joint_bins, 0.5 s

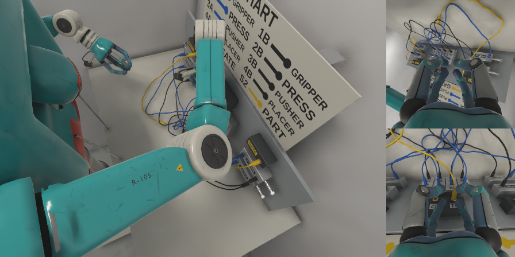R joints 66 6 -54 70 52 -94 20, 486 26 251, 11 4 -99, 70 70 11, 30, tips 0 -22 123, 22 0 123, 0 22 123, -22 0 123. L joints -34 27 -4 140 47 -56 -52, 272 247 203, 60 -49 -64, -22 66 -72, 17, tips 0 16 122, 15 0 122, 0 -15 122, -15 0 122. Torso joints 682. Base. Camera 237 -331 764, 26 40 -88, 91 -40 9

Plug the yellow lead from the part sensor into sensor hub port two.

122 140 134 153 133 121 134 62 128 128 128 128 128 128 128 128 128 128 128 128 113 123 90 133 40 155 58 45 128 128 128 128 128 128 128 128 128 128 128 128 128 128 128 128
